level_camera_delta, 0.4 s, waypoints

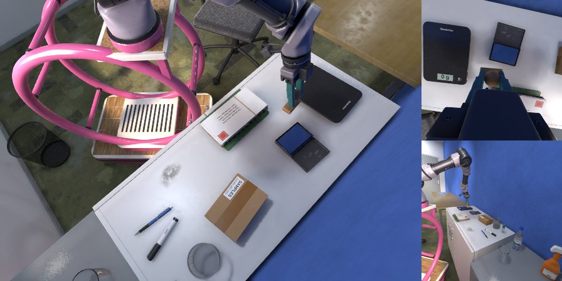R 203 608 408, 20 96 -17, -67 0 -74, 30. Camera 746, -8 91 42, 100 9 0

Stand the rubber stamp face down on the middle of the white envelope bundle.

R364508509501510501494
